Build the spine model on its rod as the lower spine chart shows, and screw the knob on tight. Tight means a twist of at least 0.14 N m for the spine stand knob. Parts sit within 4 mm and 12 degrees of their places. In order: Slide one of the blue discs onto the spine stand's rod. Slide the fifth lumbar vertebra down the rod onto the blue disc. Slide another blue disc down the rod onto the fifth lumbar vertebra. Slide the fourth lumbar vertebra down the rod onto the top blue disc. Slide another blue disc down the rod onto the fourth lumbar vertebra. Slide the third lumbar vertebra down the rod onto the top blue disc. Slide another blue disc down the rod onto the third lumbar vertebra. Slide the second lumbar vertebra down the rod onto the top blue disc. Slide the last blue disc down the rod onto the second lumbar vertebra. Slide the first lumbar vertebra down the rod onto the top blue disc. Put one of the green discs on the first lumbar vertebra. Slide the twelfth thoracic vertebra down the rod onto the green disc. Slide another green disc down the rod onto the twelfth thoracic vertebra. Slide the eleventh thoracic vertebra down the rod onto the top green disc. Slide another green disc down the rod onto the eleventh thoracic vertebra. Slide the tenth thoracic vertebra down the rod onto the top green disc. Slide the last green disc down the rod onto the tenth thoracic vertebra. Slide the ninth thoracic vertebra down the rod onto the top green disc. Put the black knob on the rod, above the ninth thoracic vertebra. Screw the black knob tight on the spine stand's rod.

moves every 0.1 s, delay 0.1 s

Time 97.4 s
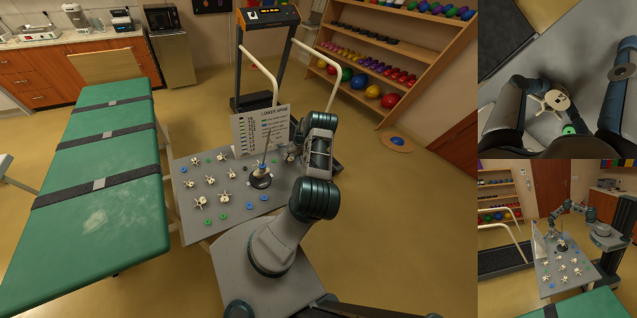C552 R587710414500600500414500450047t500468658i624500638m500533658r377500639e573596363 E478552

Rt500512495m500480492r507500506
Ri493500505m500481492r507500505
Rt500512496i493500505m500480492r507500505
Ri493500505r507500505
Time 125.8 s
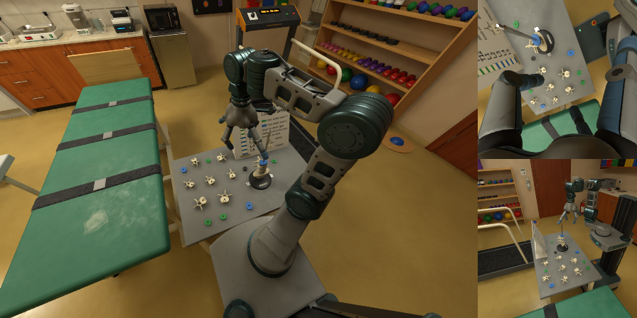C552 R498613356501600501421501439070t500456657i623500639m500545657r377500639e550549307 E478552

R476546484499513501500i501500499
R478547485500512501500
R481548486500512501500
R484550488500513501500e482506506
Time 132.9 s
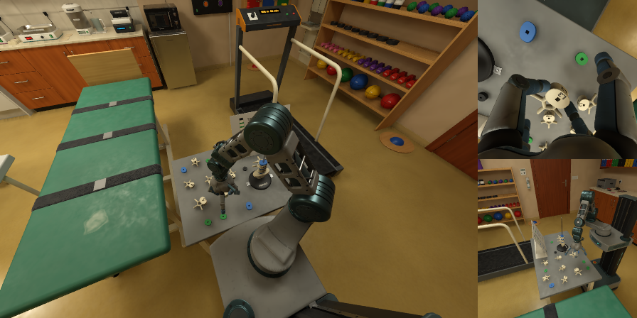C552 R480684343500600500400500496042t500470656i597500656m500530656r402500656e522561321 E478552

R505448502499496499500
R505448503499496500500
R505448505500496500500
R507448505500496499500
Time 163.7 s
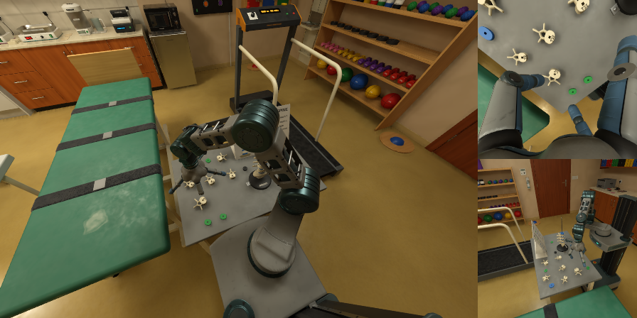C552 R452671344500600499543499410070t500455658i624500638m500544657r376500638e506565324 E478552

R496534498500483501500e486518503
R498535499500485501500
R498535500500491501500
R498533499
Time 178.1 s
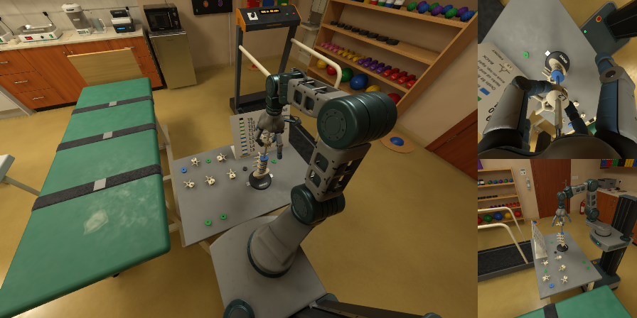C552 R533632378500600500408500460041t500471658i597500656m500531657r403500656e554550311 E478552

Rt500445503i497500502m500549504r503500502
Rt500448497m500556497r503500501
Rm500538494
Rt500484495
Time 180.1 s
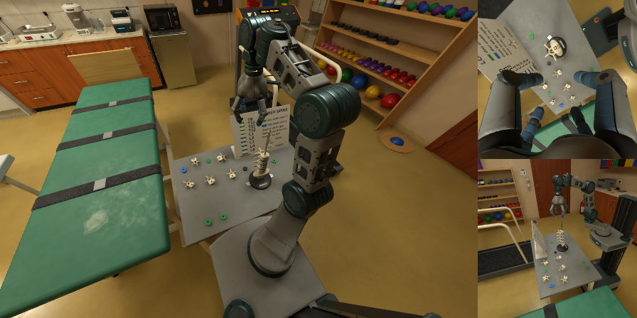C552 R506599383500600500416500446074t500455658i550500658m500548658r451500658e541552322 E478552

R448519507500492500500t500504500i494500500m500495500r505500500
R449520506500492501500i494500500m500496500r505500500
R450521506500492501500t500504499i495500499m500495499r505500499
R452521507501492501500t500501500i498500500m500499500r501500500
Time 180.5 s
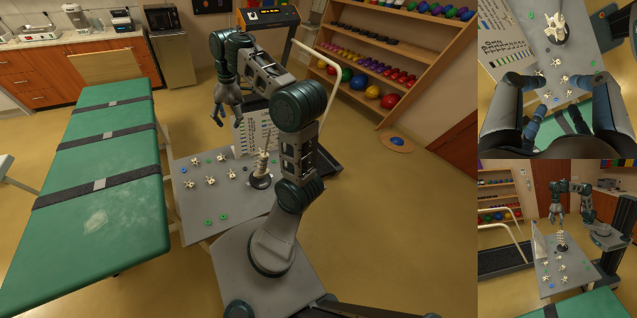C552 R485607386500600499423500437063t500460657i541500658m500541658r459500658e529555330 E478552

R452522508501492500500i499500500m500499500r501500500e468507516
R452523508501492500500e465506514
R452525507500492500500e464507514
R453526507500492501500e464510514
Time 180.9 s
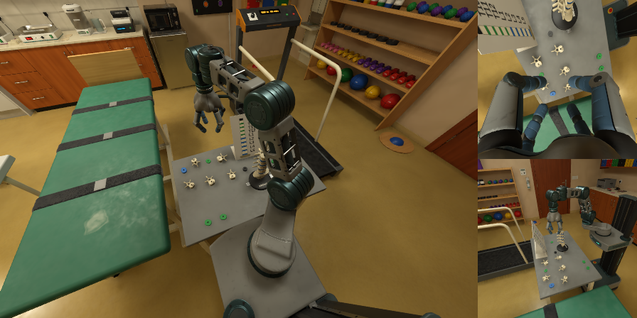C552 R463619390501600499432500427062t500460658i541500658m500540658r460500658e514558338 E478552

R454528507500492501500e465514513
R455529505501492501500e466517513
R458530504501492500500
R459533504501492501500
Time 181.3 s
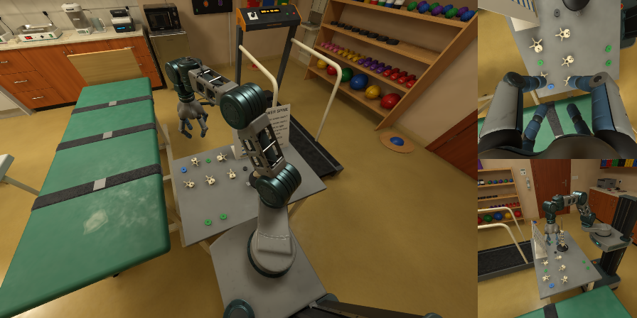C552 R444631392501600499441500419062t500460658i541500658m500540658r460500658e499565343 E478552

R461537505501492501500
R464538505501492501500
R466540505501492500500
R467543505500492500500
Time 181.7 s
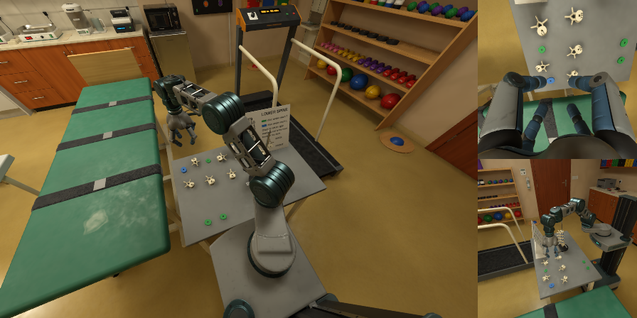C552 R430645394501600500450500414062t500460658i541500658m500540658r460500658e485574348 E478552

R470545505500492501500
R474546505501492501500
R478548504501492501500
R481550502501492501500
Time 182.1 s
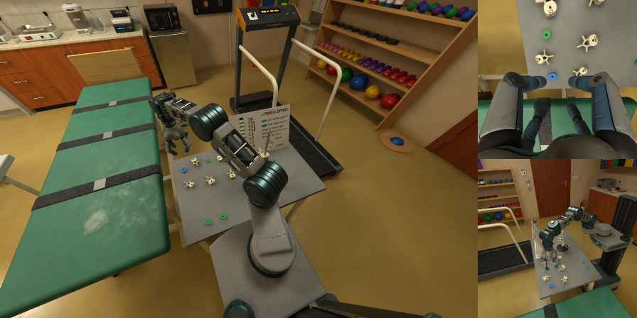C552 R419665396501600499460500408062t500460658i541500658m500540658r460500658e474586352 E478552

R484551503501493501500e484533506
R487551503501493501500
R490553503501493500500
R492554503501495500500
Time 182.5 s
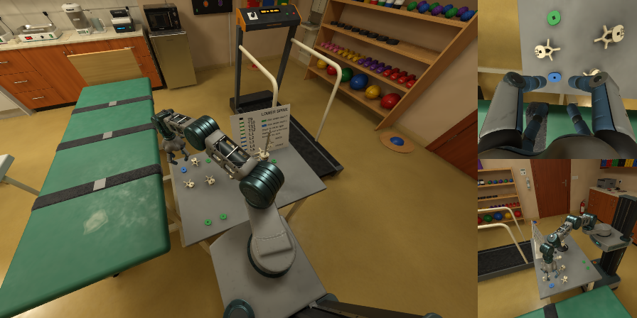C552 R413686397501600499470500404062t500460658i541500658m500540658r460500658e466599354 E478552

R495550502
R498542502
R500530502
R501518501
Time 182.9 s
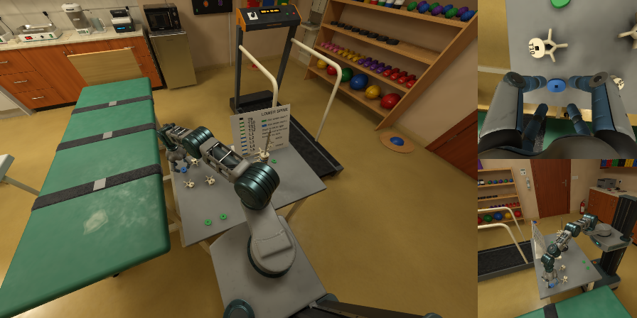C552 R411704397501600500472500404062t500460658i541500658m500540658r460500658e462611355 E478552

R501509500500500501500
hold
hold
hold
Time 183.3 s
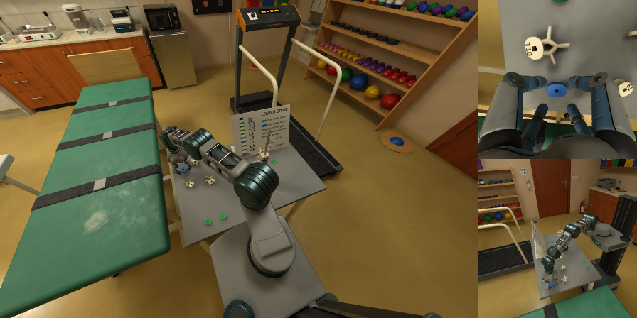C552 R412706397500600500472500404062t500460658i541500658m500540658r460500658e462612355 E478552

R500502500
R500505501
R500510501500499500500
R500513500
R499511500
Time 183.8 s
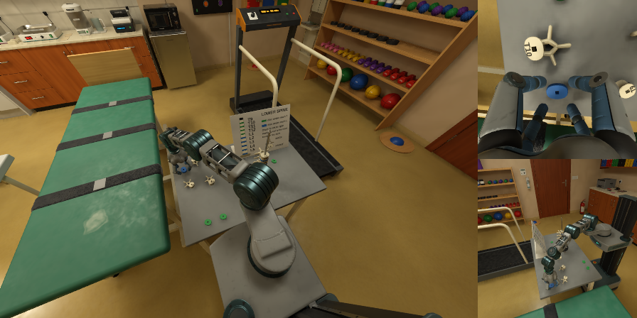C552 R412709397500600500473500404062t500460658i541500658m500540658r460500658e462615355 E478552

R500507501
hold
R500501500
hold
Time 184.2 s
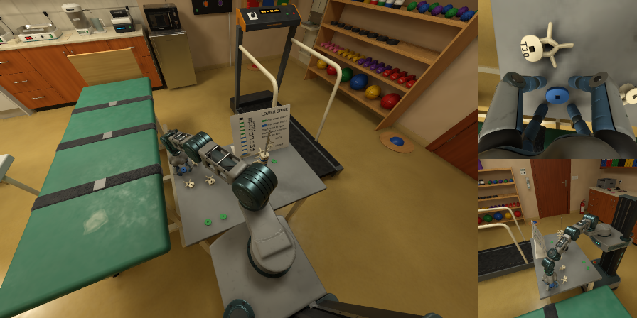C552 R411712398500600500473500404062t500460657i540500658m500540658r460500658e461616356 E478552

hold
Rt500505500i495500500m500495500r505500500
hold
Rt500505500i495500500m500495500r505500500
Rt500505500i495500500m500495500r505500500
Rt500505500i495500500m500495500r505500500
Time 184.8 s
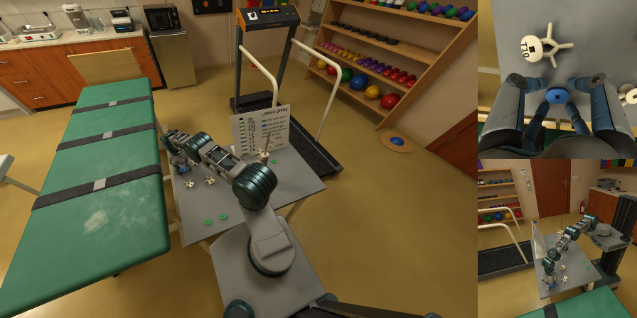C552 R411712398500600500473500404052t500465658i536500658m500535658r464500658e461616356 E478552

Rt500505500i495500500m500495500r505500500
Rt500505500i495500500m500495500r505500500
Rt500505500i495500500m500495500r505500500
Rt500505500i495500500m500495500r505500500
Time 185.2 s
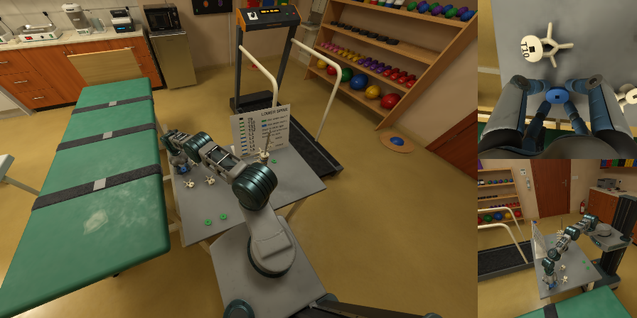C552 R411712398500600500473500404039t500472658i530500658m500529658r470500658e461616356 E478552

Rt500500499i495500500m500499500r501500500
Rt500502499i498500499m500497499r502500499
Rt500506498i493500497m500492497r508500497
Rt500510496i488500494m500486494r514500494
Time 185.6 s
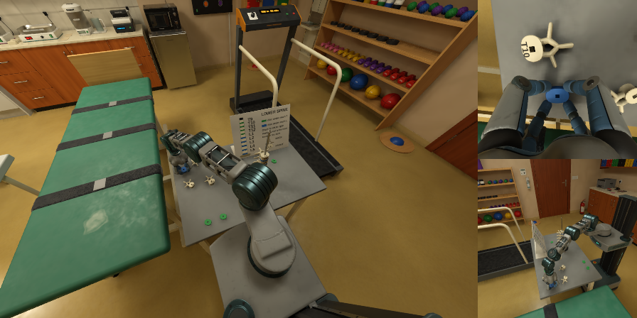C552 R411711398500600500473500404038t500472657i528500658m500529658r471500658e461616356 E478552

R500500500t500511496i485500494m500483493r517500493
R500496500i485500494
R500488500
R500478499i486500494
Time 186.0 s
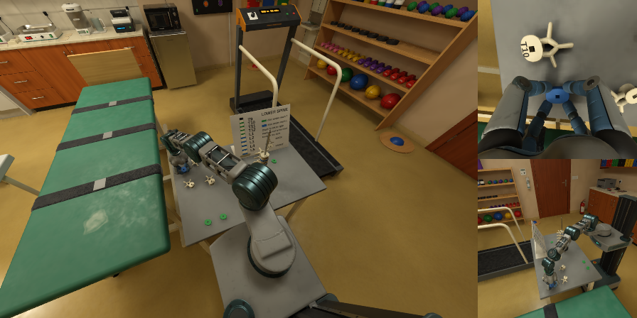C552 R411711397500600500473500404035t500474657i527500657m500528657r472500657e462614355 E478552

R502469499e507481500
R505459498500503500500e511473499
R508451497500507500500e514466497
R510448496500511500500
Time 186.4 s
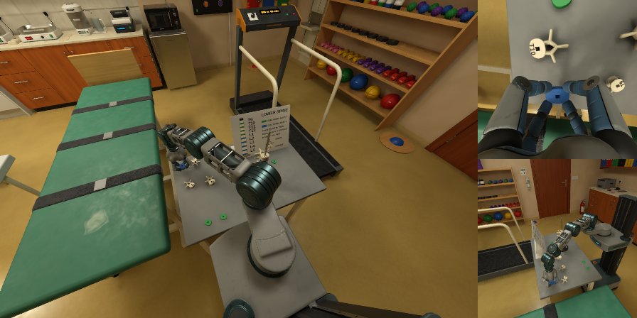C552 R413697397500600500470500405035t500474657i527500657m500528657r472500657e466604354 E478552

R512447496499515499500
R515448496499517499500
R517449495499517499500
R519449494499517500500
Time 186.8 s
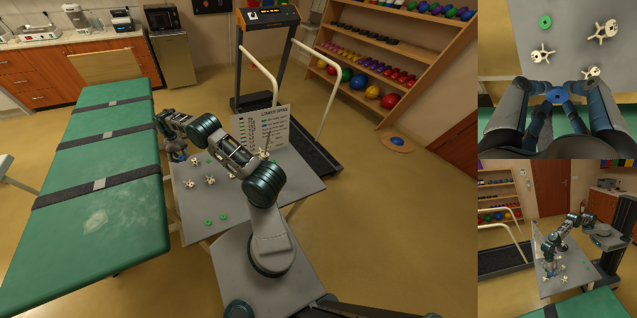C552 R418674395500600501451500413035t500474657i527500657m500528657r472500657e474587352 E478552

R521450493499517500500
R524453492499517499500
R526455492499517499500
R530456491499517499500
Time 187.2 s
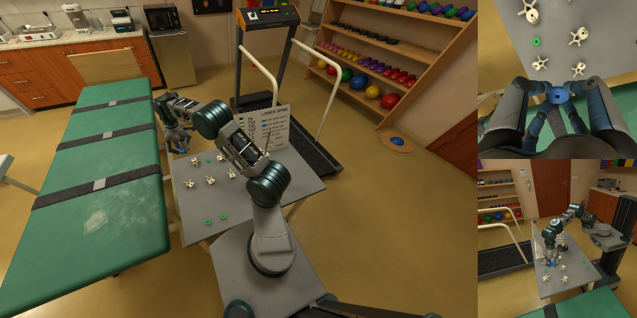C552 R427654392500600500431500428035t500474657i527500657m500528657r472500657e484574347 E478552

R534456492500518499500e533475488
R536457492500517500500e534477488
R537458492499517500500
R539461492499517499500
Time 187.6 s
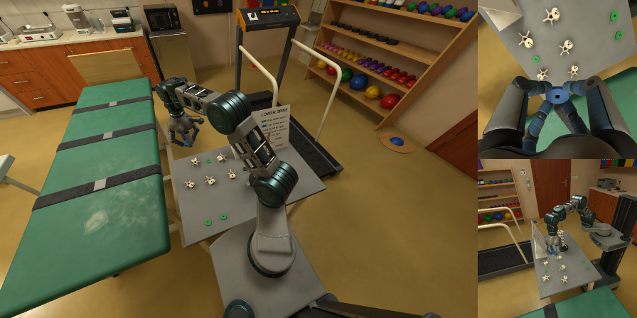C552 R441636388499600501415500447035t500473657i527500657m500528657r473500657e498564341 E478552

R540463492499517499500
R542466491499517499500
R543468492499517500500
R544470493499517500500
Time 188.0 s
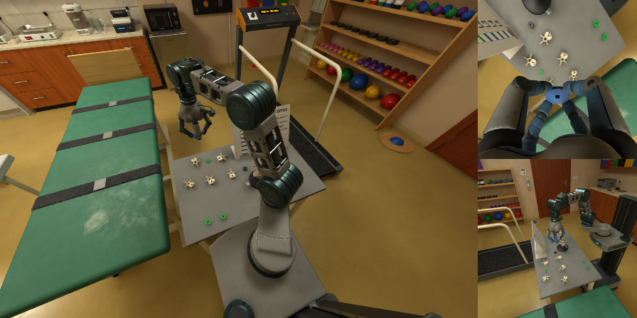C552 R460620384499600501404500472035t500473657i527500657m500527657r473500657e513556334 E478552

R546470494499517499500
R547472494499518499500
R546473494499518499500
R547475494499517499500
